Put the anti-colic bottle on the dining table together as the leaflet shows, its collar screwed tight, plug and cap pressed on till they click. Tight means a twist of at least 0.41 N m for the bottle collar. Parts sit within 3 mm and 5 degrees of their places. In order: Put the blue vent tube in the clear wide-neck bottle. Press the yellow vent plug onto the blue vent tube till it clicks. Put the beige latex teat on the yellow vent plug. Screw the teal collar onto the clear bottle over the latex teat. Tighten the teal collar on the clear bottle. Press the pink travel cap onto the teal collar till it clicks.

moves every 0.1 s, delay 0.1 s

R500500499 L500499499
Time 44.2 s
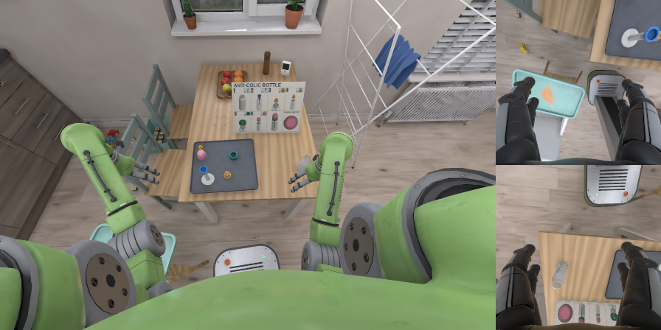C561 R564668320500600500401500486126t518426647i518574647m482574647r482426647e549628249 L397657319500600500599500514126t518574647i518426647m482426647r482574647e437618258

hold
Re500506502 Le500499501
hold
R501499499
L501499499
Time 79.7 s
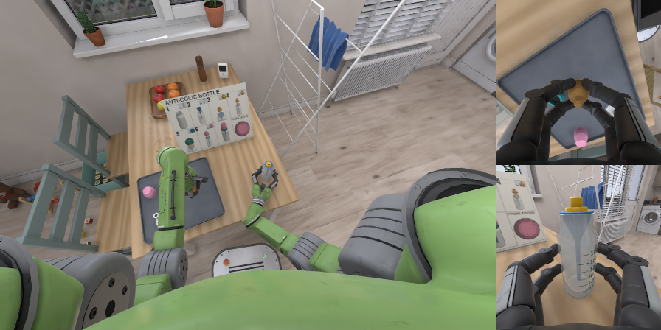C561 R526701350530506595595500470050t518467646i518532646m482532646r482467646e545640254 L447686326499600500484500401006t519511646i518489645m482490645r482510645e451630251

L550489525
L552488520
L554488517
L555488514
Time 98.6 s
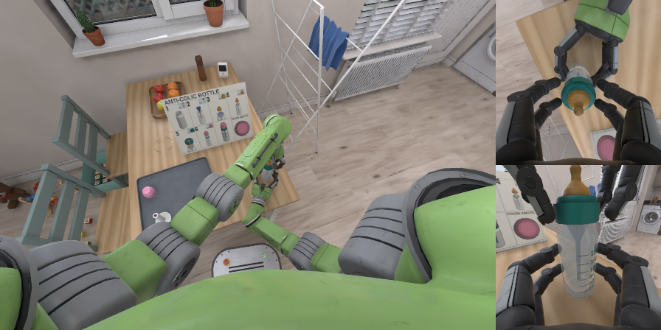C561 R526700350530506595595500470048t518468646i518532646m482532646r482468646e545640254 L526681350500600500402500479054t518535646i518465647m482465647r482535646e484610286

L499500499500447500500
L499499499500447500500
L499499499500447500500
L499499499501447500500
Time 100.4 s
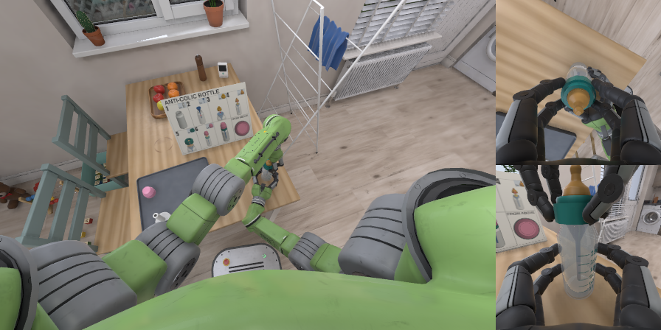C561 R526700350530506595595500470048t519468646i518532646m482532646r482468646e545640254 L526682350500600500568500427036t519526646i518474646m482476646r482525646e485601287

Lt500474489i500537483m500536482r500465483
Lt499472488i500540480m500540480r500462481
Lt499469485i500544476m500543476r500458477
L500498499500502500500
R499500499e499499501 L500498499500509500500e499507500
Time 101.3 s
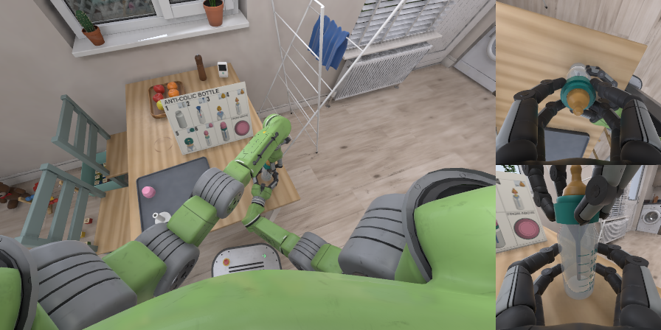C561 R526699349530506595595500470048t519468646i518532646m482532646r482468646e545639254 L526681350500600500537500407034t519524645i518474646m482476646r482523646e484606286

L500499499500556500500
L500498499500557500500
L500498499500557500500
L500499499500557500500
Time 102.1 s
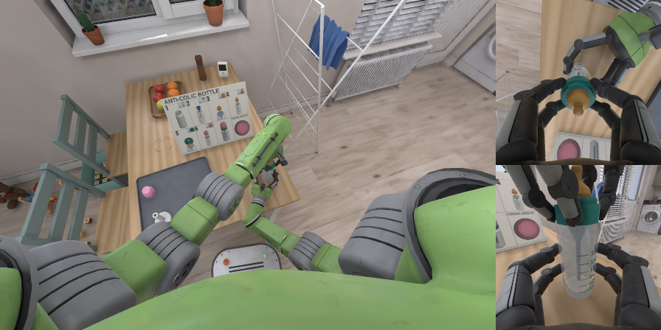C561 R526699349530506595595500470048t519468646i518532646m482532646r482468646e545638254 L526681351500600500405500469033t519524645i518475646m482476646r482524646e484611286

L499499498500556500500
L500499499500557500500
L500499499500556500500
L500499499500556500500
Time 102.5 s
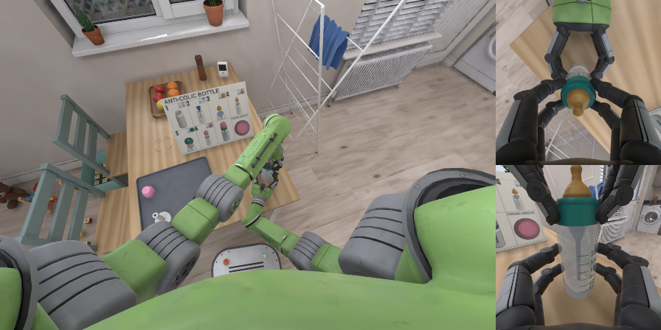C561 R526699349530506595595500470048t519468646i518532646m482532646r482468646e545638254 L526681351500600500412500548033t519524645i518475646m482476646r482524646e484613286

L499499498500556500500
L499499498500556500500i501544476m501543476r501459477
L499499499500554500500i501544476m501543476r501459477
L500499499500546500500i501544476m501543476r501459477
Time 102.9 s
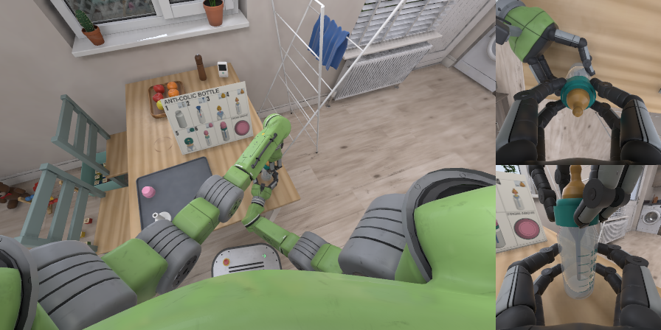C561 R526699349530506595595500470048t519468646i518532645m482532646r482468646e545638254 L526681350500600499474500597033t519524645i518475646m482476646r482523645e484614286

L500499499500536499500i501544476m501543476r501459477
L499499499500528499500t498473488i502540480m502539480r502462481
L499499499501522500500t498470486i502544476m502542476r502459477
L499499499501518500500i502544476m502542476r502459477
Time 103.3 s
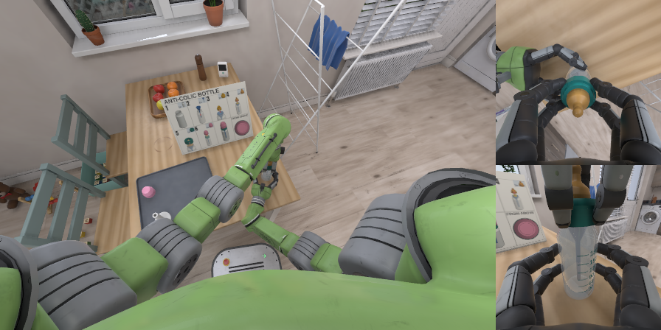C561 R526699350531506595595500469048t519468646i518532645m482531645r482468646e544638254 L526681350500600499522501598033t520524645i518474646m482477646r482524646e484615286

L499499498500514500500i502544476m502542476r502459477
L499499499500508500500i502544476m502542476r502459477
Rt500532487i501456481m501456481 Li502544477m502542477r502459478
Li502544477m502542477r502459478
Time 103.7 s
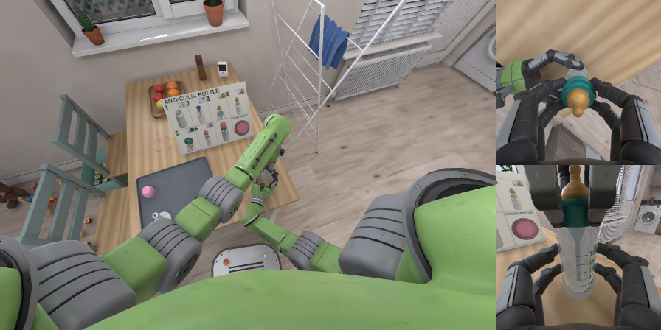C561 R526699350532506595595500468048t519468646i518531645m482531645r482467646e544638254 L526682350500600500535500594033t520524645i518475646m482477646r482523645e484615286

Li502544477m502542477r502459478
Lt499478491i502533486m502531486r502469486
Lt499493498i501510497m501510497r501490497
L499498498t500501500i500500501m500499500r500501500
L499498499500503500500t499501500i500499500m500499500r500501500
Lt499502500i500499500m500498500r500501500
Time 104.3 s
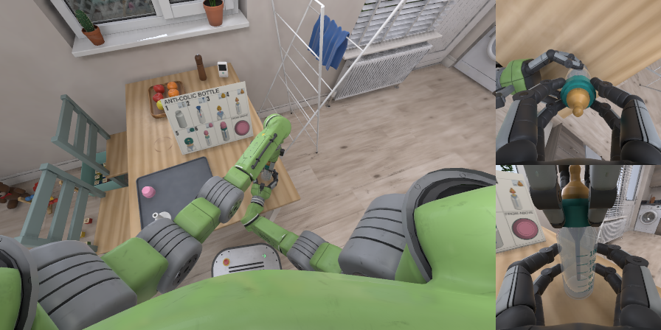C561 R526699350531506595595500469048t519468646i518531645m482531645r482468646e544638254 L526681350500600500535500593037t521525646i518472647m482476646r482526646e484615286

Lt499502500i500499500m500498500r500501500
L499497499t499506500i500496500m500492500r500507500
L499488498t499512500i500491499m500487500r500510500
L499477498i500492500m500488500
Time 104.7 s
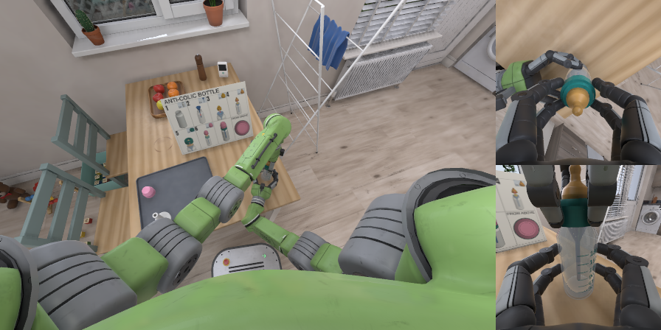C561 R526699349530506595595500470048t519468646i518531645m482531645r482468646e544638254 L526680350499600500537501593045t519530646i518469647m482470646r482529646e484615286

L500467499t499505501i500495500m500494500
L498462499t500499500i500500501m500500501
L490459498500499500500t500498500i500501500m500502500
L479463496500497500500t500499500m500502500r500500501
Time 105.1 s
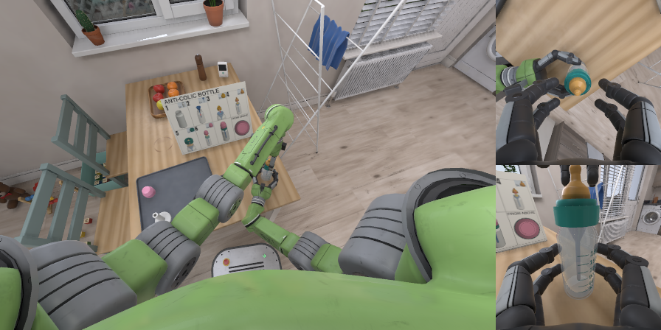C561 R526699350530506595595500470048t519468646i518531645m482531645r482468646e544638254 L526667350500600500537500593058t519537646i518463647m482463647r482536646e483611285

L463481493499493500500
L449500491499490500500
L443510490499490500500
L442512490499490500500
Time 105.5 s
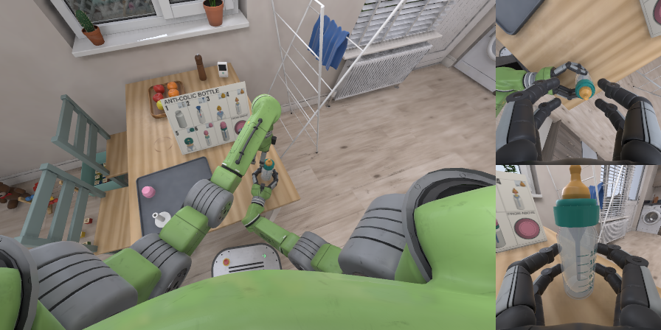C561 R526699350530506595595500470048t519468646i518531645m482531645r482468646e545638254 L509661348501600501528499596056t519536646i518464647m482464646r482536647e472615279

L442513489499490501500
L443513489499489501500
L444513490499490501500
L443513490499490501500
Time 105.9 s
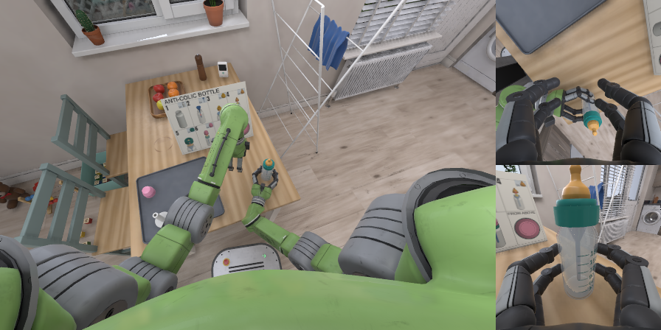C561 R526699350530506595595500470048t519468646i518532645m482531645r482468646e545638254 L486666344501600500513500599056t519536646i518464647m482464646r482536647e461621271

L443513490500490501500
L444512490500490501500
L444513490500490501500
L444512490500490500500
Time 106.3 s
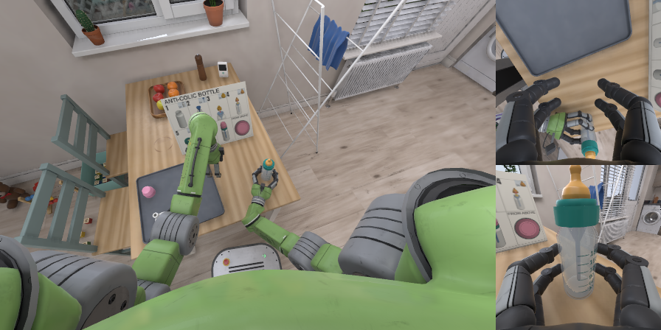C561 R526699350530506595595500470048t519468646i518532645m482531645r482468646e545638254 L462671340500600500499500600056t519536646i518464647m482464646r482536647e453625265

L444512490500490501500
L445512490500490501500
L445512490500490501500
L445512490500490501500
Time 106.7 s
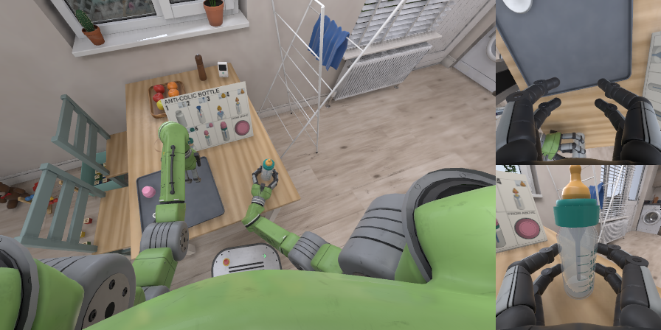C561 R526699350530506595595500470048t519468646i518532645m482531645r482468646e545638254 L438677336501600500484500599056t519536646i518464647m482464646r482536647e447628261

L444512491500490501500
L445512491500490501500
L445511490500490501500
L445512490500490501500
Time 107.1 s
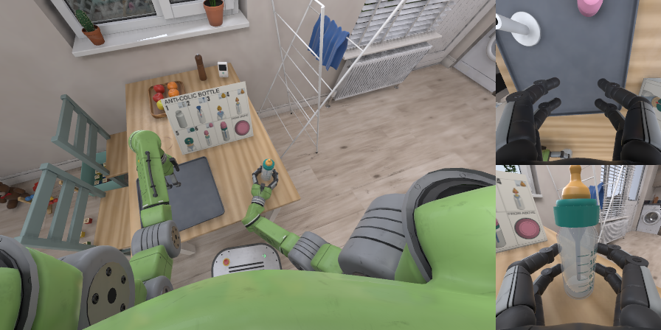C561 R526699350530506595595500470048t519468646i518532645m482531645r482468646e545638254 L415682333501600500470501595056t519536646i518464647m482464646r482536647e441629262

L445511491500490501500
Ri501455481m501456481r501546479 L445512491500490501500
L448513491501490501500
L455516492501491501500
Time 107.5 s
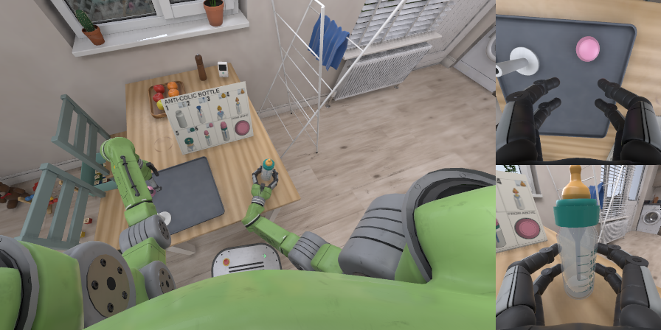C561 R526699350530506595595500470048t519468646i518532645m482531646r482468646e545638254 L392687329501600499456501590056t519536646i518464647m482464646r482536647e432629265

L471518495500495502500
L487517498500498502500
Ri501455480m501455480r501545478 L498510499
hold
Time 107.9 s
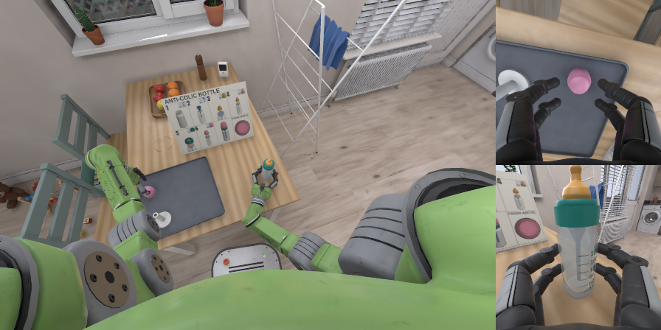C561 R526699350530506595595500470048t519468646i518532646m482532646r482468646e546638254 L381695327501600499450501587056t519536646i518464647m482464646r482536647e428629267

hold
hold
hold
hold
